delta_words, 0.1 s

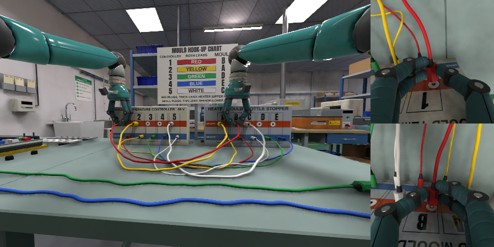R 193 17 472, 0 100 8, -100 1 -5, 10, tips 0 -13 145, 12 12 146, -12 14 147. L -270 19 512, 1 100 8, -97 -1 23, 10, tips 0 13 145, 12 -13 146, -12 -14 147. Base. Camera 122, 0 5 100, 100 0 0

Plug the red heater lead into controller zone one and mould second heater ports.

R up 1 away 4 tipaway 0 close 10t500516493i500488495m500487495 L up 1 away 4 tipaway 0 close 10t500484492i500511495m500514495 B500500500
